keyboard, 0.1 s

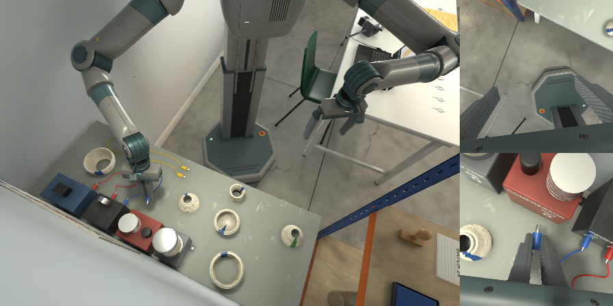R -290 915 312, -3 94 -34, -100 0 10, 13. L 366 698 481, 0 100 0, -99 0 -15, 128. Base. Camera 1034, 3 87 49, 100 -4 0

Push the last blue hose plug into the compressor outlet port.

R> a2 f8 s6 e5 x13
